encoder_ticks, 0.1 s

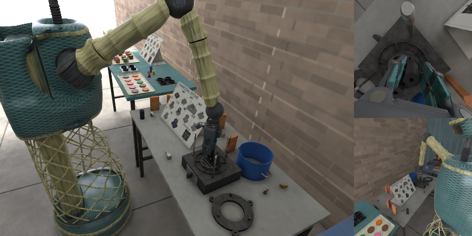R joints 128 18 -25 109 -154 21 7, 605 -543 143, 0 0 -100, 87 49 0, 42. Torso joints 706. Base. Camera 14 -1231 892, 41 73 -54, 88 -47 3
3510,2248,1768,3283,297,2282,2129,42,706,0,0,2048

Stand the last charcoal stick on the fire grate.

3525,2220,1745,3293,343,2305,2092,42,706,0,0,2048
